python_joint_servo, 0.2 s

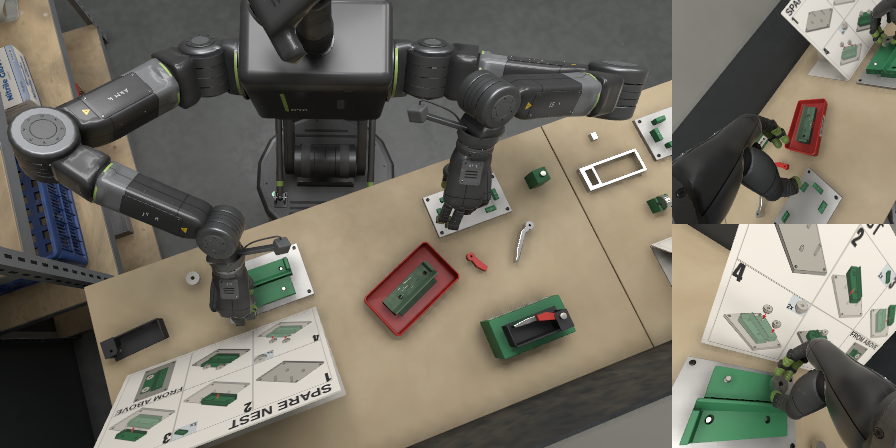R joints 131 40 -118 118 70 -65 84, 512 -137 55, 0 0 -100, 100 0 0, 21, tips 16 27 124, 25 61 125, 7 63 126, -11 43 56, -22 42 51. L joints 139 74 -80 140 101 -95 63, 331 247 192, 0 0 -100, -100 7 0, 52, tips 15 -13 124, 23 -80 125, 6 -81 125, -10 -41 66, -21 -39 59. Torso joints 179. Base. Camera 574 45 1009, -23 0 -97, -1 100 0
right.servo_j([2.292, 0.702, -2.058, 2.065, 1.221, -1.129, 1.465])
right.gripper.move(0.021)
right.move_thumb(0.016, 0.027, 0.124)
right.move_index(0.025, 0.061, 0.125)
right.move_middle(0.007, 0.063, 0.126)
right.move_ring(-0.011, 0.043, 0.056)
right.move_little(-0.022, 0.042, 0.051)
left.servo_j([2.419, 1.299, -1.391, 2.436, 1.758, -1.660, 1.091])
left.gripper.move(0.052)
left.move_thumb(0.015, -0.013, 0.124)
left.move_index(0.023, -0.080, 0.125)
left.move_middle(0.006, -0.081, 0.125)
left.move_ring(-0.010, -0.041, 0.066)
left.move_little(-0.021, -0.039, 0.059)
torso.move(0.179)
base.move(0.000, 0.000, 0.000)

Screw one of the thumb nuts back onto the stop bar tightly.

right.servo_j([2.289, 0.609, -2.059, 2.047, 1.240, -1.300, 1.758])
right.gripper.move(0.006)
right.move_thumb(0.017, 0.041, 0.120)
right.move_index(0.023, 0.053, 0.123)
right.move_middle(0.006, 0.050, 0.120)
right.move_ring(-0.011, 0.043, 0.055)
left.servo_j([2.415, 1.301, -1.394, 2.441, 1.755, -1.656, 1.093])
left.move_middle(0.006, -0.081, 0.126)
left.move_ring(-0.010, -0.041, 0.067)
torso.move(0.180)
